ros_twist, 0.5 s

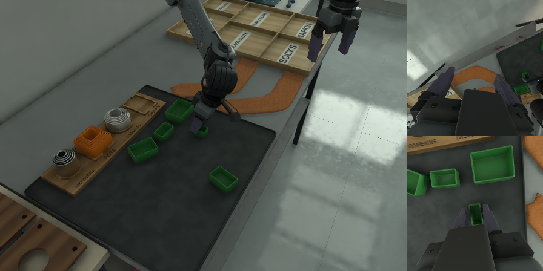R 295 -388 43, -26 -23 -94, -65 76 0, 36. L 390 -38 271, 0 0 -100, 0 -100 0, 94. Base. Camera 992 -665 744, -65 28 -71, 39 92 0

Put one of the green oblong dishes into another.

right_twist: {linear: {x: -0.001, y: 0.000, z: -0.005}, angular: {x: 0.00, y: 0.00, z: 0.00}}
right_gripper: {position: 0.036}
left_twist: {linear: {x: 0.000, y: 0.000, z: 0.000}, angular: {x: 0.00, y: 0.00, z: 0.00}}
left_gripper: {position: 0.094}
cmd_vel: {linear: {x: 0.000, y: 0.000}, angular: {z: 0.000}}
